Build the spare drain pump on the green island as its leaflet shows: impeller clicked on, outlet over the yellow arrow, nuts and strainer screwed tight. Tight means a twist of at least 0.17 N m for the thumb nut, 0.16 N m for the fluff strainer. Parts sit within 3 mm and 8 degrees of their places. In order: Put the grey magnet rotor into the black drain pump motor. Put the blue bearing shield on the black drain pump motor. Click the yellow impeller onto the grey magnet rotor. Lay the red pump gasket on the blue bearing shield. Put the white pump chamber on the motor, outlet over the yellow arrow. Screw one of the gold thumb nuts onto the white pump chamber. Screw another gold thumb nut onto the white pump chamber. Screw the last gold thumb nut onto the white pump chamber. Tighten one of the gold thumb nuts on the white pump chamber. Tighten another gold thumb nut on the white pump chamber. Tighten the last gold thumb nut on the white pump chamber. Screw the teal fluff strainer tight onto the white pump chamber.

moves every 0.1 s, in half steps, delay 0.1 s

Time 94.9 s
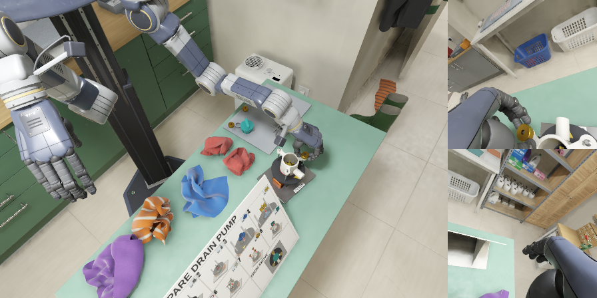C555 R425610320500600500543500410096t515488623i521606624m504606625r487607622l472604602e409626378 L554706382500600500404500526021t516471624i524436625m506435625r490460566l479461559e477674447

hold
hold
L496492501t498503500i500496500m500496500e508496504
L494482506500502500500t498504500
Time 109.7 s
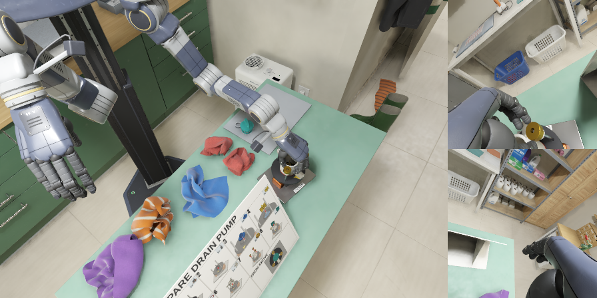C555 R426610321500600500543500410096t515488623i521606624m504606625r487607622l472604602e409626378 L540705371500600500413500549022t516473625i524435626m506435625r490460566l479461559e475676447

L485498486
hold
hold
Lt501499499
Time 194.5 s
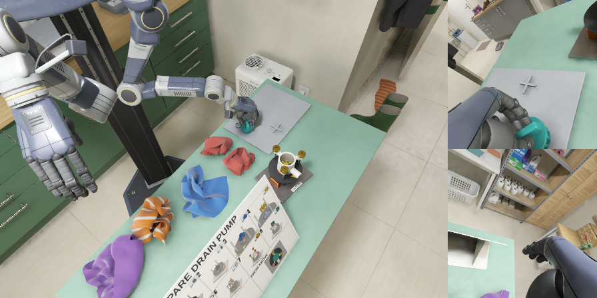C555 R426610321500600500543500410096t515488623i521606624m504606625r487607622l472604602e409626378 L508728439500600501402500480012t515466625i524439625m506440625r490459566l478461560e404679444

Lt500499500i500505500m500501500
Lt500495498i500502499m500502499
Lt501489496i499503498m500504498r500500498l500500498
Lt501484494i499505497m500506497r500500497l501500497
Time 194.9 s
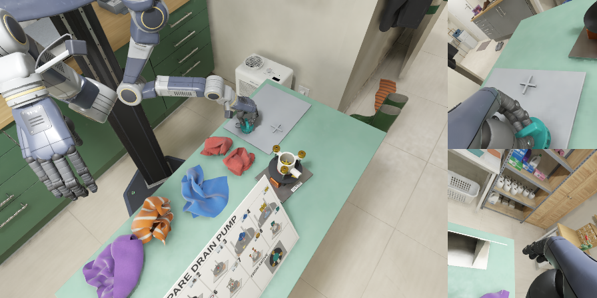C555 R426610321500600500543500410096t515488623i521606624m504606625r487607622l472604602e409626378 L508728439500600501402500480009t515465625i524442626m506441625r490459566l478461560e404679444

Lm499507497
Li499507498r500500497l501499497
Lr500500497
Lm500507497l500500498
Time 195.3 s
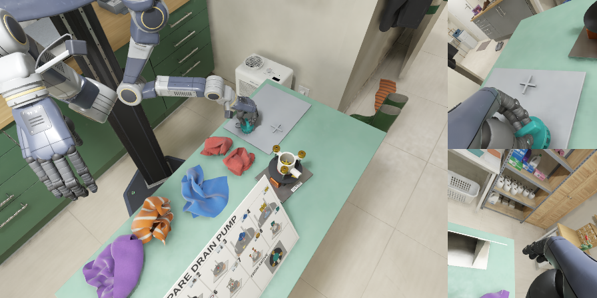C555 R426610321500600500543500410096t515488623i521606624m504606625r487607622l472604602e409626378 L508728439500600501402500480007t515463624i524441625m506441625r490459562l479460556e404679444

Lr500500497l500500498
hold
L498498501r500499497l500499498
L497490499499502498500
L499478496499506498500
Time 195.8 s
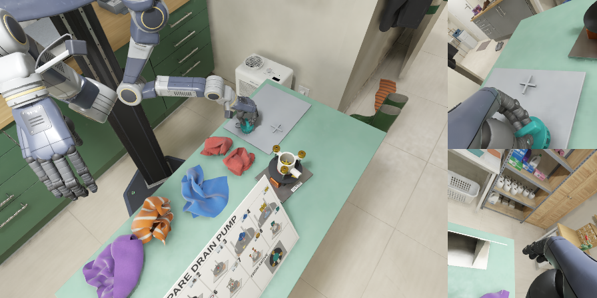C555 R426610321500600500543500410096t515488623i521606624m504606625r487607622l472604602e409626378 L508728439500600501402500480007t515463624i524441625m506441625r490459558l478460553e404679444

L500464489500514500500r500499498l500499498
L504450482500520500500
L508438470500528500500
L513432459500534500500
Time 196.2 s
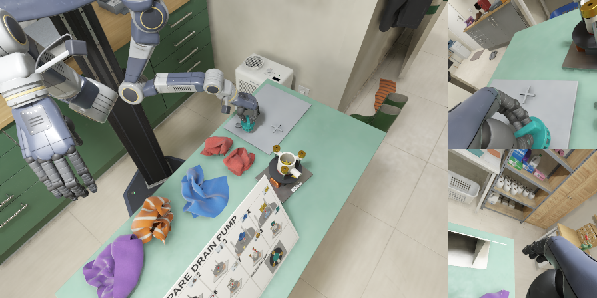C555 R426610321500600500543500410096t515488623i521606624m504606625r487607622l472604602e409626378 L509719435500600500400500492007t515463624i524441625m506441625r490458556l478459551e405679446

L517434452500536500500
L521438446498536501500
L525442443498536501500
L528446441500538500500
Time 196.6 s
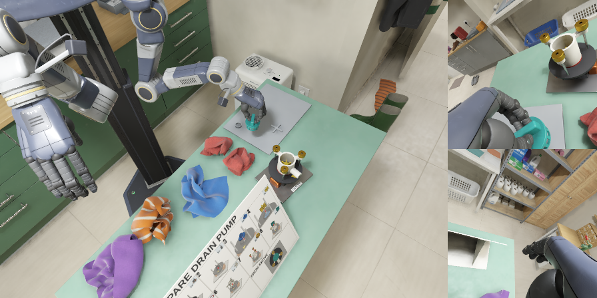C555 R426610321500600500543500410096t515488623i521606624m504606625r487607622l472604602e409626378 L514705424500600500402500520007t515463624i524441625m506441625r490458556l478458551e418684452

L530450439500538500500
L531454438500536500500
L535458437498536501500e620486528
L537462436498536501500
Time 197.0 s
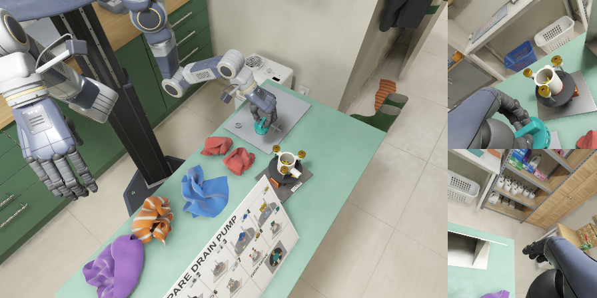C555 R426610321500600500543500410096t515488623i521606624m504606625r487607622l472604602e409626378 L521694409500600501412500548007t515463624i524441625m506441625r490458556l478458551e442686459

L540466437500536500500
L540472433498536501500
L543484434497536499500t502487496r499499500
L542496437497536499500
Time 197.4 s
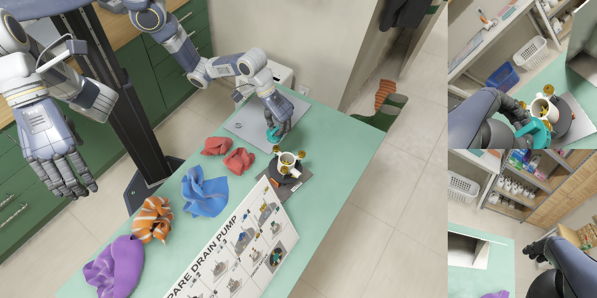C555 R426610321500600500543500410096t515488623i521606624m504606625r487607622l472604602e409626378 L530688395500600501429499570007t515463624i524441625m506441625r490458556l478458551e467680461

L537508447497532499500
L528516459497526499500
L519518474497518499500
L509516489497510499500
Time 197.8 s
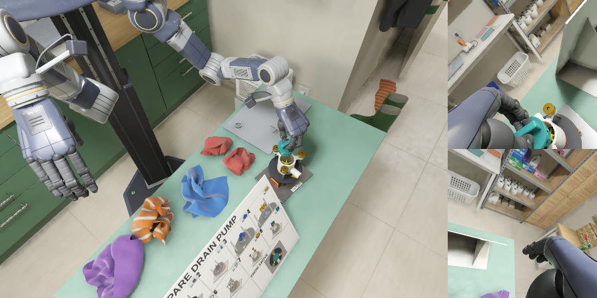C555 R426610321500600500543500410096t515488623i521606624m504606625r487607622l472604602e409626378 L538690383500600501447499585007t516464624i524441625m506441625r489457556l478458551e479673458

L501510497497504499500
hold
hold
hold
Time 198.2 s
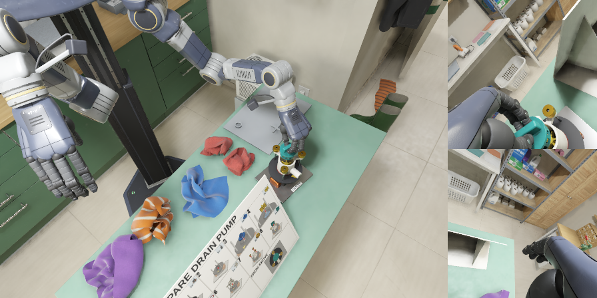C555 R426610321500600500543500410096t515488623i521606624m504606625r487607622l472604602e409626378 L539692382500600500450500587007t516464624i524441625m506441625r489457556l478458551e480673458

L498502501
L497506499
L497514497
L497520497500496500500
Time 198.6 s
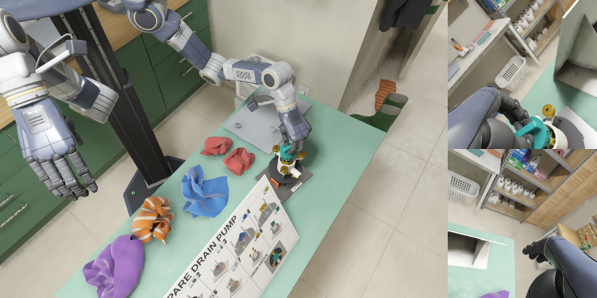C555 R426610321500600500543500410096t515488623i521606624m504606625r487607622l472604602e409626378 L539694382500600500450500586007t516464624i524441625m506441625r489457556l478458551e479673458

L497522499500490500500e494504502
L497522499499486498500
L498520501499480498500
L496516501500478500500
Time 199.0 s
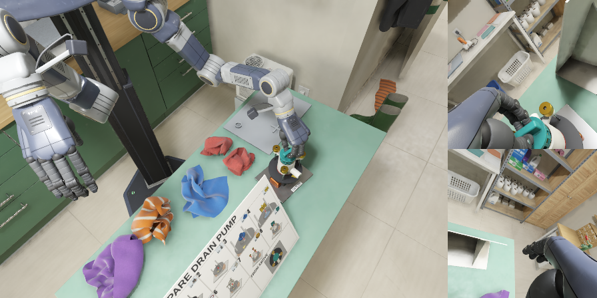C555 R426610321500600500543500410096t515488623i521606624m504606625r487607622l472604602e409626378 L539699381500600500443500582007t516464624i524441625m506441625r489457556l478458551e477674458

L496512501500484500500
L496510501500490500500
L498506501502494499500
L498504501i498508497m499507496
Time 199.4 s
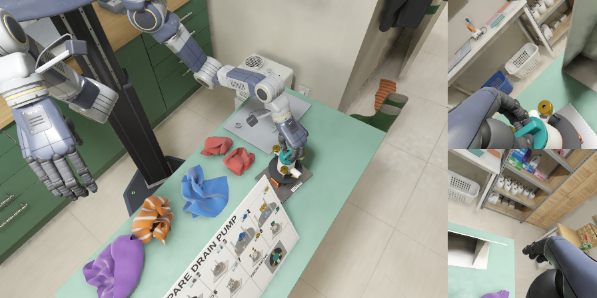C555 R426610321500600500543500410096t515488623i521606624m504606625r487607622l472604602e409626378 L539702381500600500434500575007t516464624i524442625m506441625r489457556l478458551e474676457

hold
hold
hold
L496500501500522500500
L496500501500546500500
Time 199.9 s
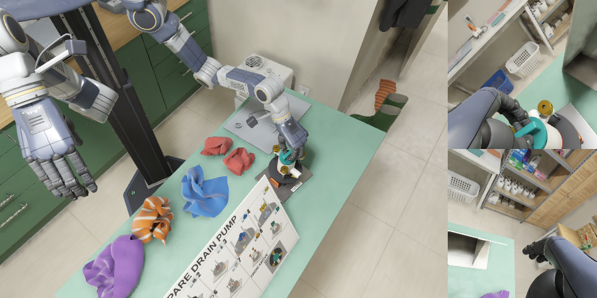C555 R426610321500600500543500410096t515488623i521606624m504606625r487607622l472604602e409626378 L539702381500600500433500575007t515464624i523442625m506442624r489457556l478458551e474676457

L496500501500566500500
L496500499500582500500
L496500499500588500500m500505498
L496498501496582501500t501489497i499506498m500504499
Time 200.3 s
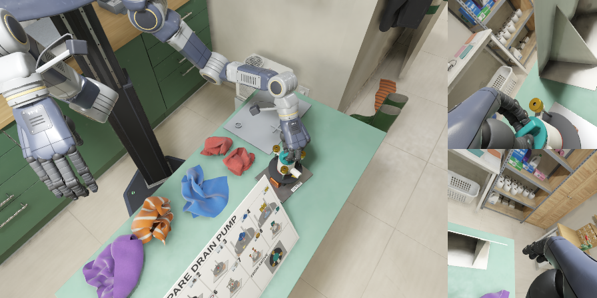C555 R426610321500600500543500410096t515488623i521606624m504606625r487607622l472604602e409626378 L539702381501600501475500597007t516464624i523441625m506442624r489457556l478458551e481671458

L501496508484550501500t500496499i500502499m500501499
L506494513473514503500t500501500i500499500m500499500
L510494509479494501500t499502500i500498500m500498500
L513492502491484499500t499504500i499498500m500498500
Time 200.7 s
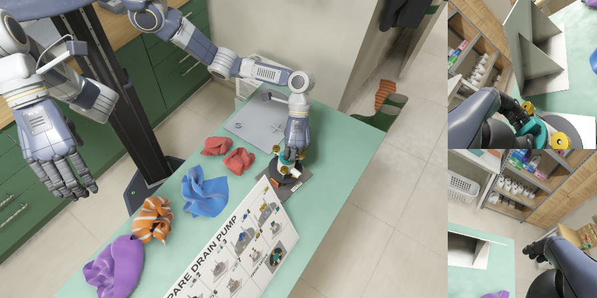C555 R426610321500600500543500410096t515488623i521606624m504606625r487607622l472604602e409626378 L540702382498599490514510598009t517464624i524439626m506441625r489457556l478458551e487667458

L515494495498480501500t499505500i500497500m500497500
L512498487500480500500t500513500i500489500m500487500r500502504l500501504
L512498473500482500500t500514500i500488500m500486500r500501504l500501503e506496492
L508498463500482500500t500511500i500490500r500502507l501502506e508494487
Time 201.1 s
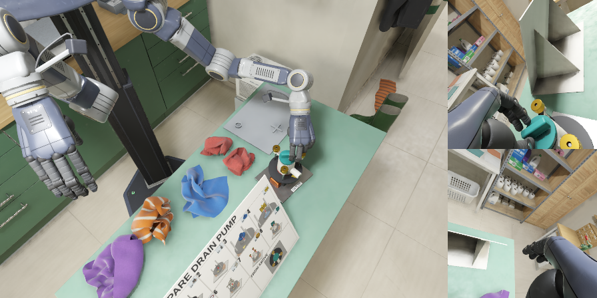C555 R426610321500600500543500410096t515488623i521606624m504606625r487607622l472604602e409626378 L543701380500599486501514599020t516471625i523435626m506436625r490458557l478459551e485668457

L496498459499482498500t499506500l501500503e499500485
L484498461499480498500r500500504l500500503
L472498469500480500500t500498499r500500502l500500502
L464500481500482500500t502496499r500500502
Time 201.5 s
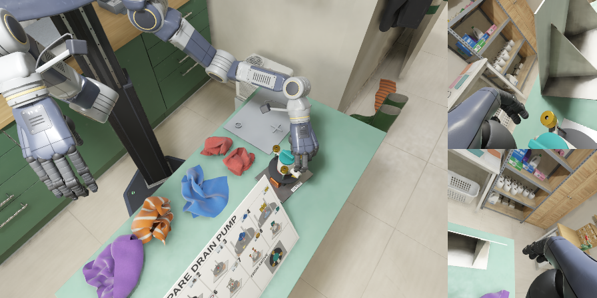C555 R426610321500600500543500410096t515488623i521606624m504606625r487607622l472604602e409626378 L544701372502599486486514598046t513486625i523425626m506425625r490459563l478460557e485669455

L461498497500482500500
L458500513500482500500t508497500l501500501
L468502530500480500500t508502501r500500501
L485502541500480500500t506504501
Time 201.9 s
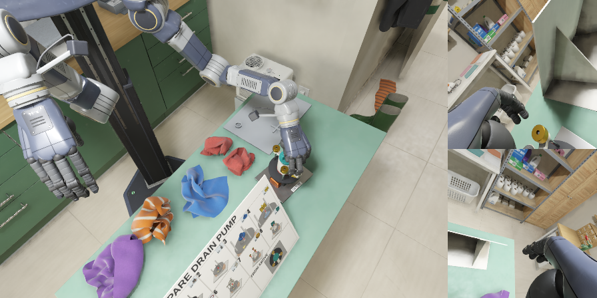C555 R426610321500600500543500410096t515488623i521606624m504606625r487607622l472604602e409626378 L538701370504599487473514595038t512478623i523425626m506425625r490459565l478460558e478674456

L504500543500482500500t504505501l500501501
L518502538500482500500t501505501
L531502527500482500500t499504501
L538500517500482500500t497504501
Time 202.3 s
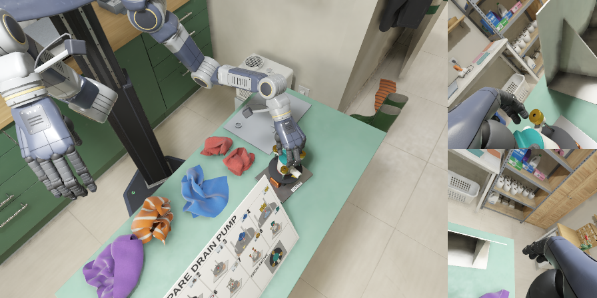C555 R426610321500600500543500410096t515488623i521606624m504606625r487607622l472604602e409626378 L538702379506599487459514590041t520480624i523425626m506425625r490460566l478461560e471678459

L537498502500482500500t495503500
L534498488502482499500t494501500
L526498476501482497500
L514498468499482498500t495496500
